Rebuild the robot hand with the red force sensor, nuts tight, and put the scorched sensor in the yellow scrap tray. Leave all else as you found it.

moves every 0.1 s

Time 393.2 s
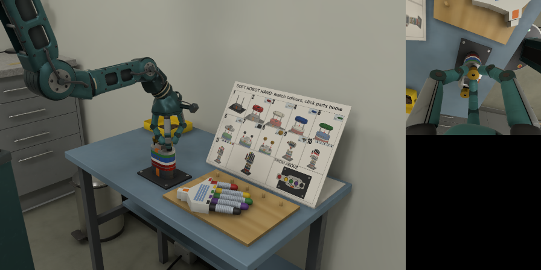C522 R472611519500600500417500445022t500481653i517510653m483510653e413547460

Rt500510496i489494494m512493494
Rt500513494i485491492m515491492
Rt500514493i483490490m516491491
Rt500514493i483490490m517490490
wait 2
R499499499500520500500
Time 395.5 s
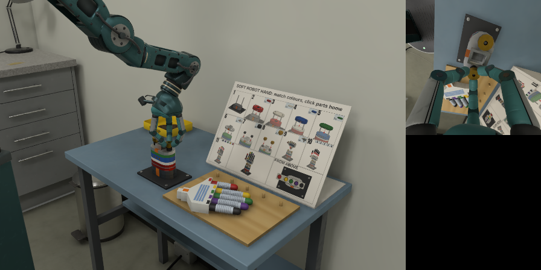C522 R473612519501600500585500553017t500483652i515509651m486508651e443526487

R499499501501558500500m524488484
R500499501501559500500m524488484
R500499501501559500500m524488484
R500499501501558500500m524488484
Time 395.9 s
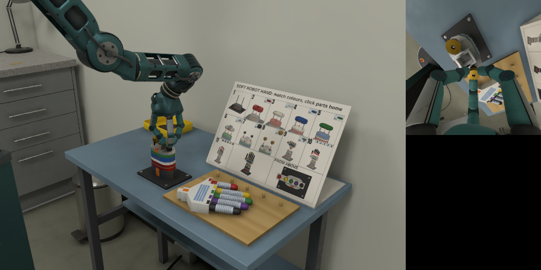C522 R472612519500600499593499463017t500483652i515509651m486508651e439535476

R500499501501558500500t500517491i479487486m522489486
R500499501500558500500t500519490i476486484m524488485
R500499500500559500500m524488484
R500500500500559499500m524488484
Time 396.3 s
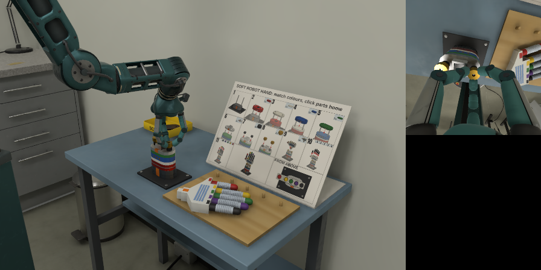C522 R472612519499600499534500406017t500483652i515509651m486508651e427543466

R500500500500558499500m524488484
R500499500500556499500m524488484
R500499500501552499500i476485484m524489485
R500499500501544499500t500513494i484490491m516492491
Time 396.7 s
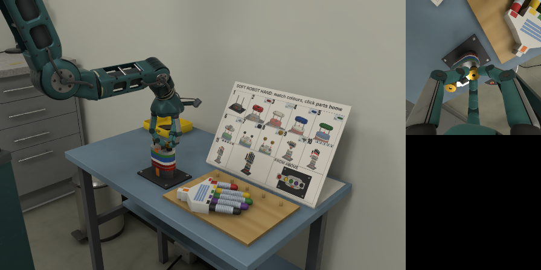C522 R472612519500600500459500409017t500483652i515509652m486508651e417547460

R500499500500526499500t500503498i496498498m504498498
Rt500499500i501500500m499500500
Rt500499500i501501500m499501500
Rt500499500i501501500m499501500
Rt500498499i502501499m499501499
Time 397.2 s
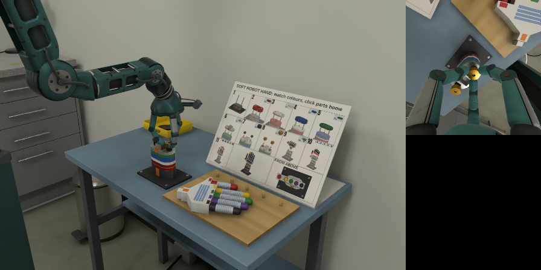C522 R473611519500600500446500416022t500481652i518510652m483510652e415547459

Rt500493500i506503500m494503500
Rt500491500i507504500m491505500
Rm493504501
hold
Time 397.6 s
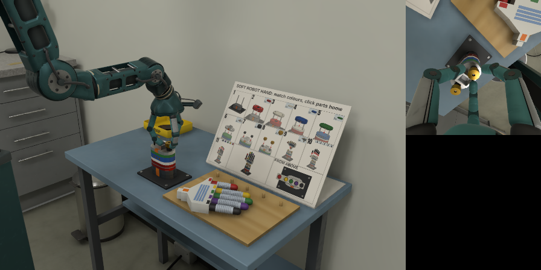C522 R472611519500600500446500416038t500473652i524514652m476514652e415547459

R499500500500494501500t500498500
R499499499500477501500
R500498499500460500500
R501498500500449500500
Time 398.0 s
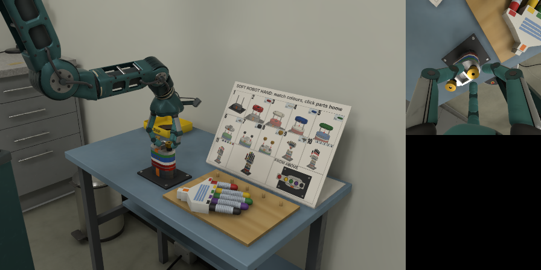C522 R472611519500600499465499406041t500471652i525514652m475514652e417547460

R501499501500444500500
R501500501501443500500
R501500500501443501500
R501499500500443501500
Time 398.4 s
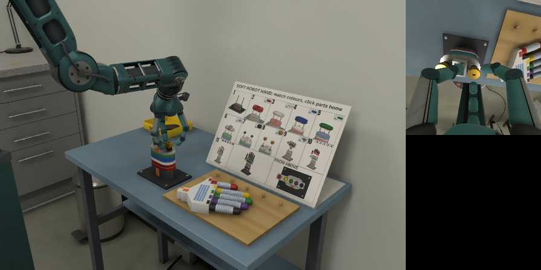C522 R472611519501600500551500414041t500471652i525514652m475514652e428543466

R501499500499442500500
R500500500499442500500
R500500500499443501500
R500499501499443501500
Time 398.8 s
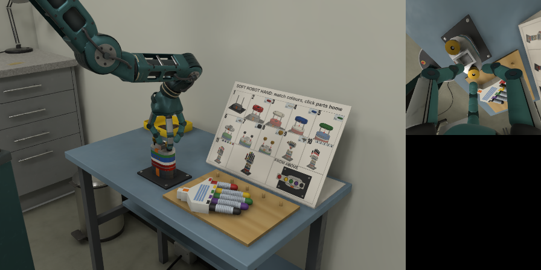C522 R472611519500600500598500478041t500471652i525514652m475514652e439534476

R500499501499443500500
R500500500500443500500
R499500500500443500500
R499499500499443500500
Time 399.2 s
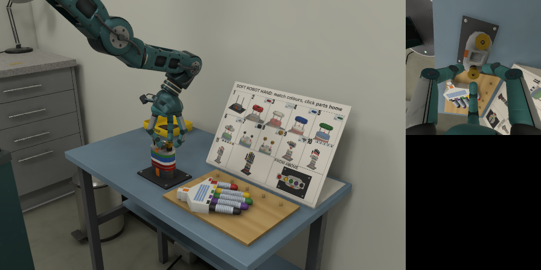C522 R472611519500600501582500557041t500471652i525514652m475514652e443527487

R499499501499443499500
R500500501500443499500
R500501500500443499500
R499500500499443500500
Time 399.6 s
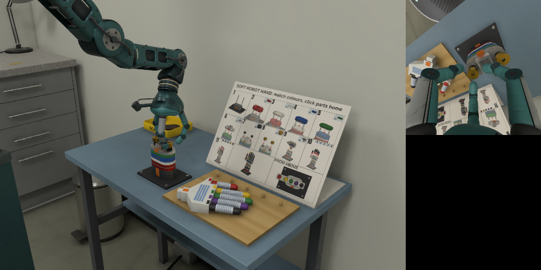C522 R472611519500600501525499597041t500471652i525514652m475514652e436530488

R499500500500443500500
R500502500500442499500
R499503499500445499500t500501500i499499500m502499500
R499502500500464499500t500507500i494497500m507496500
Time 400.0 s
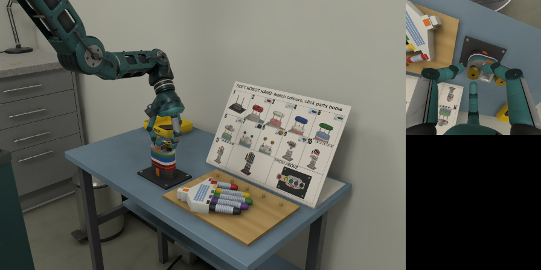C522 R472611519499600500439500579041t500471652i525514652m475514652e425539480

R500501500500485499500t500511500i491495500m510494500
Rt500511500i491495500m506497500
Rt500504499i494496498m507496497
Rt500510495i485492492m516491491
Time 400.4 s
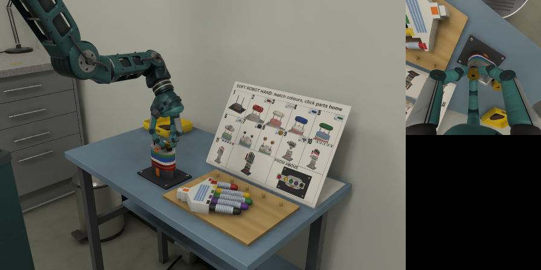C522 R472611519500600500429501570022t500481652i517510652m483510653e423540478

Rt500517490i478487485m524486485
Rt500519490i477486485m524486484
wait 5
R500498501
hold
hold
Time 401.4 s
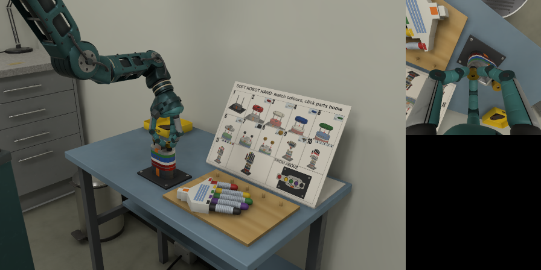C522 R472612519500600500429500571017t500482651i514508651m485509651e423540478

R500499502501524500500
R500499502501548500500
R500499502500559500500
R500499502500560501500
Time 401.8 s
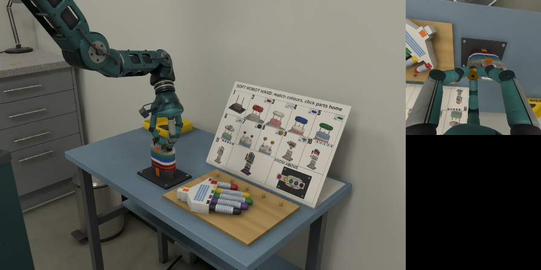C522 R472612519501600501475500597017t500482651i514508651m485509651e430534485

R501499501500561501500
R501498501500561501500
R501498501500561501500
R500499501500561501500i479487486m524485484
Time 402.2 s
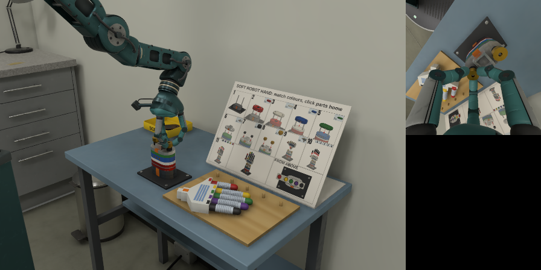C522 R472612519501600500557499582017t500482651i514508651m485509651e441526490

R500499500500561501500i479487486m524485484
R500499500500561500500i479487486m524485484
R500499500501561500500i479487486m524485484
R500499500501561500500i479487486m524485484
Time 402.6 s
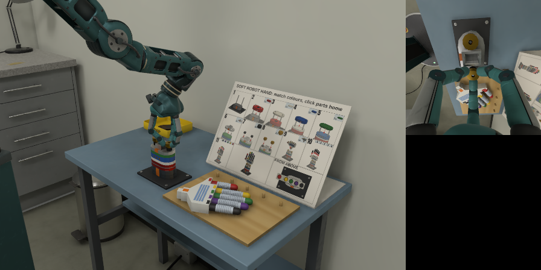C522 R473612519501600499600499510017t500483651i514508651m485509651e442530482

R500499500501560501500i479487486m524485484
R500499500501560501500i479487486m524484484
R500499500501560500500t500517491i479487486m524484484
R499499500501560499500i479487486m524484484
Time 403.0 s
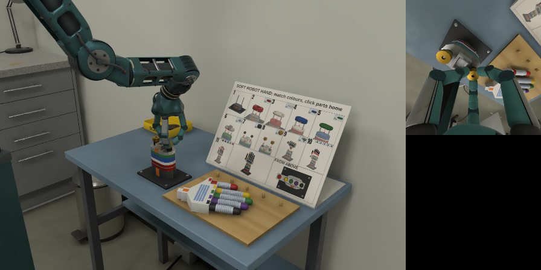C522 R473612519500600499580500439017t500483651i514508651m485509651e433540470

R499499500501555500500i479487486m524484483
R498499500501548500500i479487486m524484483
R498499500500538500500i479487486m525484483
R498499501500528499500i479487486m525484483
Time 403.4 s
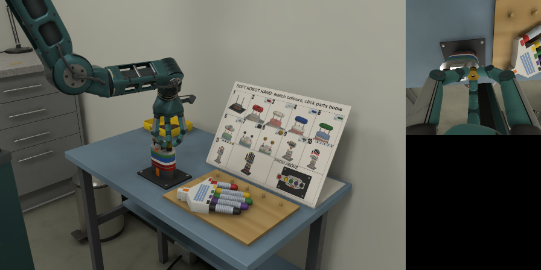C522 R473612519499600500512500401017t500483651i514508651m484509652e423545462

R498499501500516499500i479487485m524484483
Ri479487485m524484483
Ri479487486m523485484
Ri479487486m522485484
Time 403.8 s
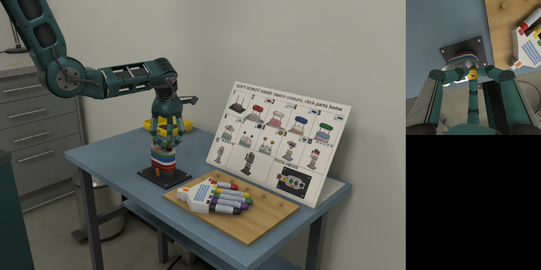C522 R473612518500600500498500400017t500482651i514508651m486508651e420546461

Rt500514493i484490490m517488489
Rt500505498i494496497m506496497
Rt500499500i501500500m499500500
Rt500499500
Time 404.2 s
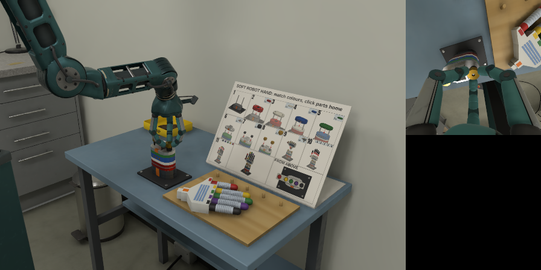C522 R472611519500600501498501400021t500481651i517510652m483510652e420546461

Rt500498500i501500500m499500500
Rt500497500i500500499m499500499
Rt500494500i504502499m495503499
Rt500493501i507504500m492505500
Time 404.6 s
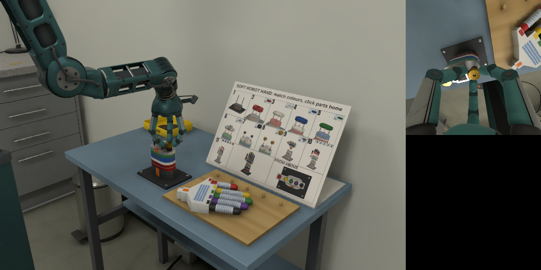C522 R472611519500600501498501400028t500477651i519511651m481511651e420546461

Rt500493501i508505501
Ri505503501
hold
hold
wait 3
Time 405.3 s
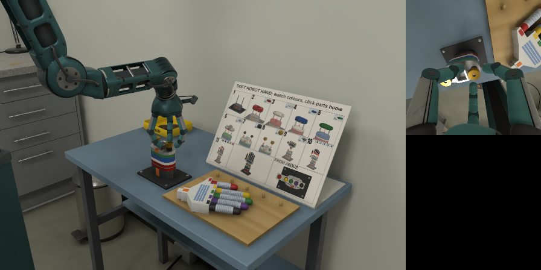C522 R472611519500600500498500400041t500471652i525515652m474515652e420546461

R500501499
R500501498
hold
hold
hold
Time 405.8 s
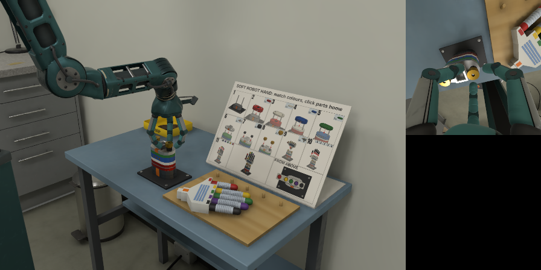C522 R472612519500600500498500400041t500471652i525515652m474515652e420546461

R500491500
R501483499t500496500i503502500m497502500
R506481489500498500500t500491500i508505500m492504500
R512485478499495499500t500486500i512507500m488507500
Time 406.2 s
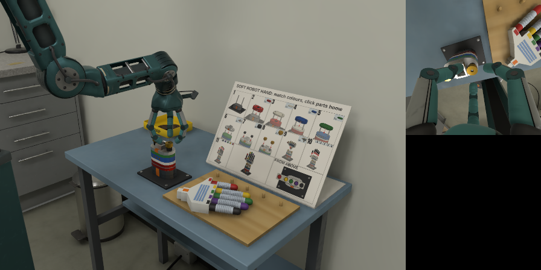C522 R473607517500600500499500400048t500467652i528516652m472516652e420546460

R519490466499492497500t500483500i515509500m485508500
R524496458499490496500t500483500i515509500m485508500
R526499454498490497500t500489500
R526500455498490497500
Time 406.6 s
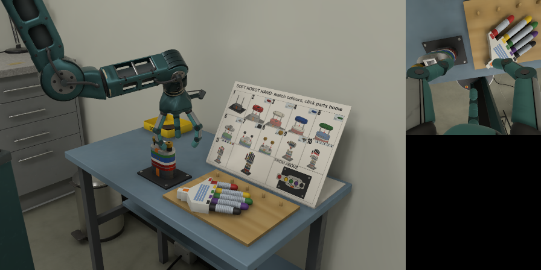C522 R483604501505600499512499401086t500448652i545526652m456526652e422546456

R525505456498490497500
R523513459497491497500
R516527471498494498500
R510538483499496498500
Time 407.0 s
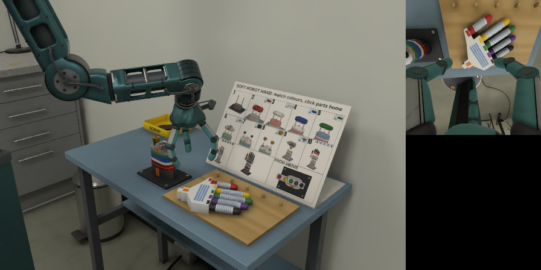C522 R492610485509600498524496403090t500447652i547527652m454527652e427545453

R504539493499498499500
R501531498
R500520501
R499513500
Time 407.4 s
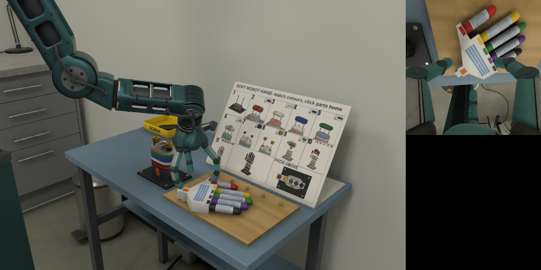C522 R493622483510600497526495404090t500447652i547527652m454527652e431543454

R500506500
hold
hold
hold
hold
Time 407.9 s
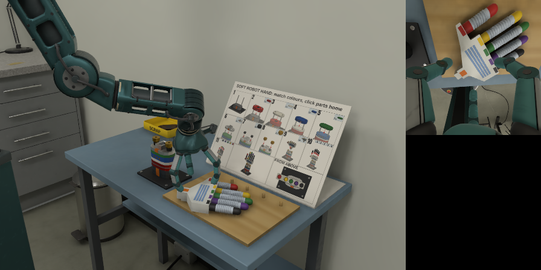C522 R493625483510599497526495404090t500447652i547527652m454527652e432543454

R505509499500499500500
R509518498500497500500
R508521497
R505520498
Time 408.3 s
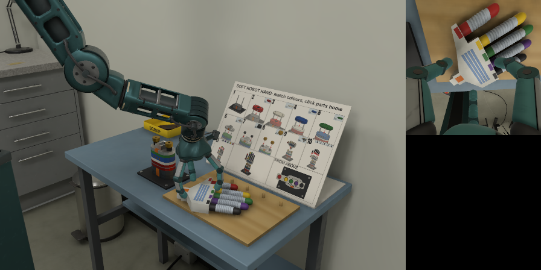C522 R496630482510599498528495404090t500447652i547527652m454527652e438540455

R502516500
R501511500
R500506500
hold
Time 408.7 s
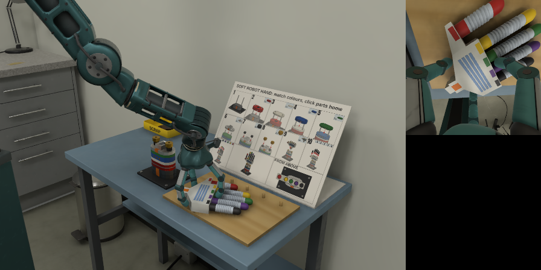C522 R496635482510599498528495404090t500447652i546527652m454527652e444537456

hold
Rt500503500i497498500m503498500
Rt500505500i495497500m505497500
Rt500505500
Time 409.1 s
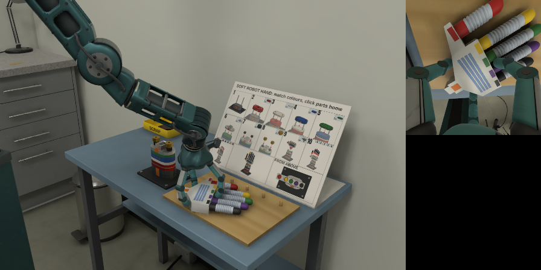C522 R496636482510599498528495404085t500450652i544526652m456525652e444537456

R499500500500500501500t500505500i496497500m504497500
Rt500499500i496497500m499500500
Rt500499500
Ri496498500
Ri496498500
Ri496498500
hold
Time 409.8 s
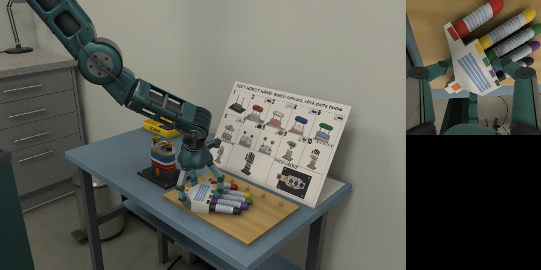C522 R496635482510599498528495404083t500449652i542524652m456525652e445537456

Rt500503500i496498500m504498500
Rt500512499i486492498m515492498
Rt500520497i476486494m524486495
Rt500521496i473484492m526485493
Rt500523495i472484491m527484492
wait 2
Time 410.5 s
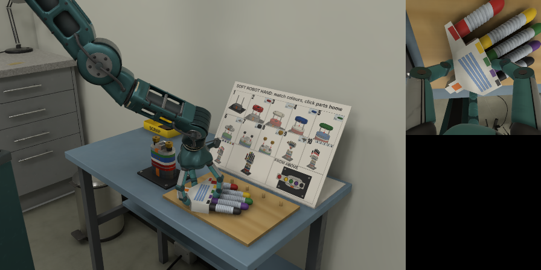C522 R496635482510599498528495404076t500454653i540523652m460523652e444537456

R501496500t500521495
R500489500
R500478501
R499469503501499498500
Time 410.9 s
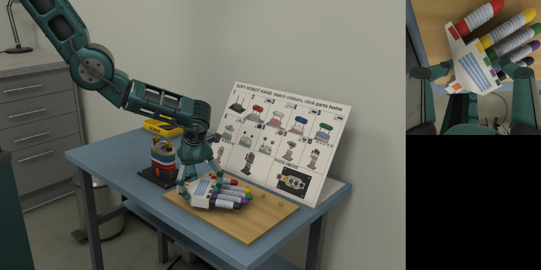C522 R496630482509600498528495404076t500454652i540523652m460523652e440540455

R493461508504495495500
R486457514508492491500
R480460521511488487500
R477466527513486483500
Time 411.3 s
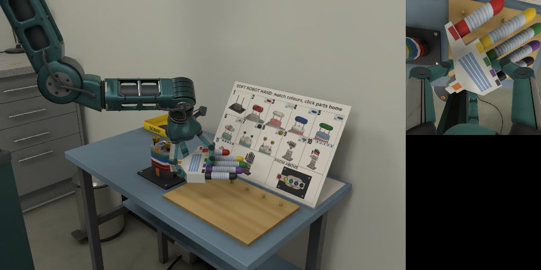C522 R490613489523597512540502409076t500454652i540523652m460523652e423546452

R475471530514484480500
R474473531514485479500
R474474531513485479500m527486492
R475474530512486478500m527486492
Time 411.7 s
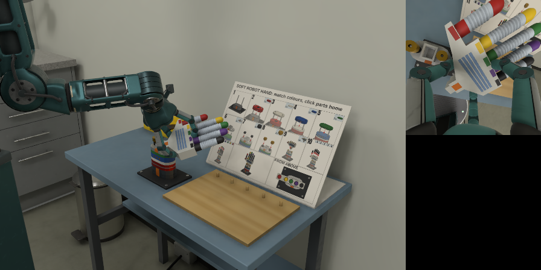C522 R481603501542584534558504419076t500454652i540523652m460523652e405549448

R477476527512487476500m527486492
R479479524511488476500m527486492
R483484519510489475500m527486492
R486487516509490474500m527486492
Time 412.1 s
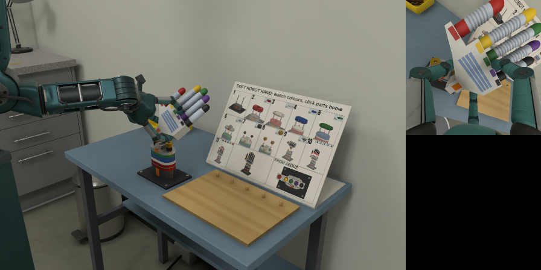C522 R473593513561556556572491431076t500454652i540523652m460523652e392549443

R488490513509491474500m527487492
R490491512509492474500m527487492
R491492511508493473500m527487492
R491494511508494472500m527487492
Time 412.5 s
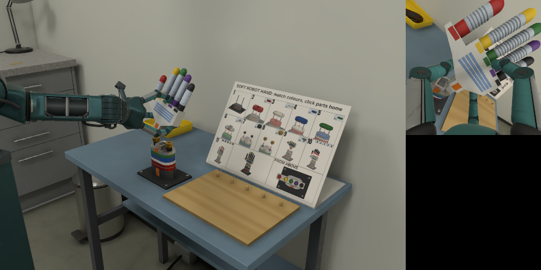C522 R469589518569528567573474436076t500454652i540523652m460523652e386548439

R491496510507496471500m527487492
R492500510507498472500m527487492
R493509509506499476500m527487492
R495518507505499482500m527487492
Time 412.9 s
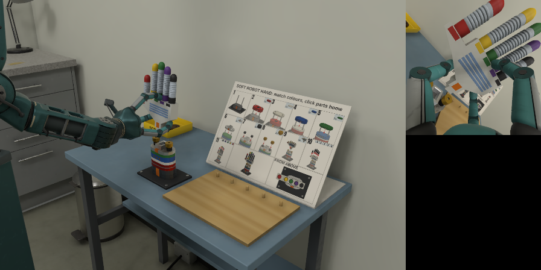C522 R465590522570492570560454435076t500454652i540523652m460523652e390548439

R497518504502500489500m527487492
R499512501m527487492
R500506500m527487492
R500503499m528487492
